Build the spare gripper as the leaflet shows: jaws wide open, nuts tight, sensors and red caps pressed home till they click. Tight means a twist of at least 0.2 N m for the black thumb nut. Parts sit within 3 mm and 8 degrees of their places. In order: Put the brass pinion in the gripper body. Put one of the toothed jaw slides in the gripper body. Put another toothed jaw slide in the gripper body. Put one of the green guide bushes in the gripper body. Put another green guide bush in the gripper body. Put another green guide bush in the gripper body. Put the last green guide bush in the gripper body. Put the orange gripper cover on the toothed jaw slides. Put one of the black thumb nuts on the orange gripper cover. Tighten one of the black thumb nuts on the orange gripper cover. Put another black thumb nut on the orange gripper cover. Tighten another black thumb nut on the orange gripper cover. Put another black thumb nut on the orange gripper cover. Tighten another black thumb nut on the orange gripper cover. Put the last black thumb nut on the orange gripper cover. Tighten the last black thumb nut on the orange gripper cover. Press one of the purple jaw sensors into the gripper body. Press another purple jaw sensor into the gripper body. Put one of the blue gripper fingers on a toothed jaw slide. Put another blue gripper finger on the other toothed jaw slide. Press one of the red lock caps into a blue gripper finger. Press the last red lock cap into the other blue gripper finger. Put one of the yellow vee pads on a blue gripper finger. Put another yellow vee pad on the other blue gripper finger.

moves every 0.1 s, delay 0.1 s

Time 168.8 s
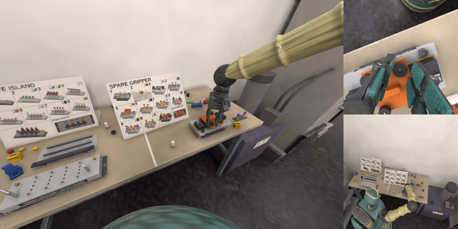C539 R553599360500600500401500515030e611473281

R500501500499443500500
R499500500500443500500e535533511
R499500500500444501500
R500501499500445500500e527530509
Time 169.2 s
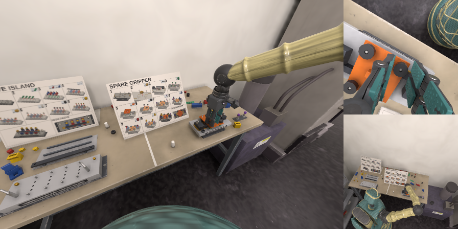C539 R553599360500600500425500434030e629487285

R499500499500445500500
R499500500500446500500e521527509
R500500500500447500500
R500501500500447500500
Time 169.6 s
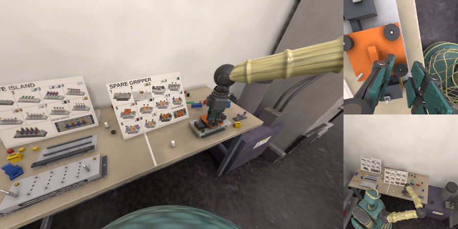C539 R553599360500600500499500400030e639499289

R499500500500447500500e514523507
R499500500500448500500
R500500500499448500500e512521506
R499500500500448500500
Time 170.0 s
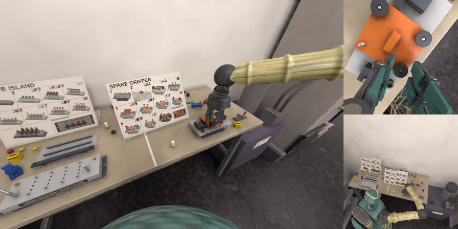C539 R553599360500600500572500430030e645509291

R499500500500448500500
R499500499500448500500e509518506
R500500500500448500500
R500501500500448501500
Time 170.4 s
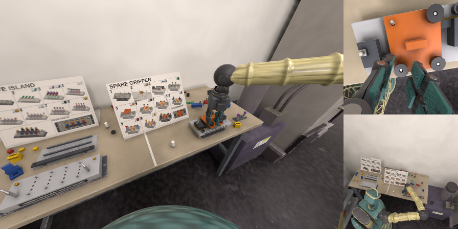C539 R553599360500600500600500503030e650517294

R499500500500449500500e507516504
R499499500500459500500
R500502500499471500500
R500508499500485500500
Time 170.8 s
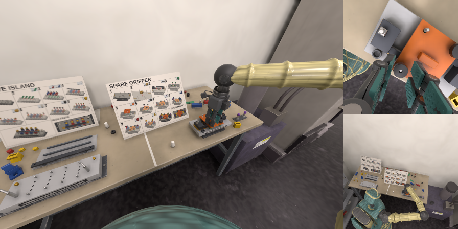C539 R553599360500600500576500565030e652523296

R499513499500496500470
R499510500
R498510499
R499508500
